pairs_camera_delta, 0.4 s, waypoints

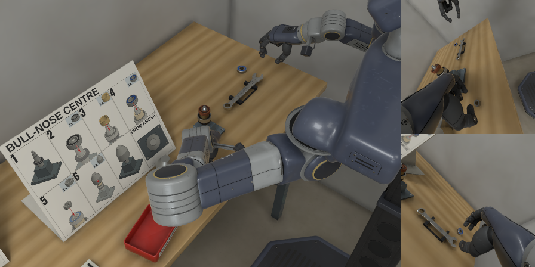R 224 -246 1460, -20 50 84, -86 -51 9, 33, tips 15 23 125, 24 71 126, 6 70 125, -10 40 66, -21 40 59. L 32 75 1325, 0 66 75, -21 73 -65, 18, tips 17 -24 106, 17 -70 108, 6 -43 74, -10 -40 66, -21 -39 59. Base. Camera 1077, 0 -67 -75

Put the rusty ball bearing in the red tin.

R: position x=+0 y=+0 z=+0 grip=+1 thumb thumb_x=+0 thumb_y=+0 thumb_z=+0 index index_x=+0 index_y=+0 index_z=+0 middle middle_x=+0 middle_y=+0 middle_z=+0 ring ring_x=+0 ring_y=+0 ring_z=+0 little little_x=-1 little_y=+0 little_z=+0 | L: position x=-20 y=-142 z=+0 rotation rx=+6.3 ry=+3.1 rz=+24.7 grip=-1 thumb thumb_x=+0 thumb_y=+0 thumb_z=+0 middle middle_x=+0 middle_y=+0 middle_z=+0 ring ring_x=+0 ring_y=+0 ring_z=+0 little little_x=+0 little_y=+0 little_z=+0 | base forward=+0 left=+0 turn_left=+0.0
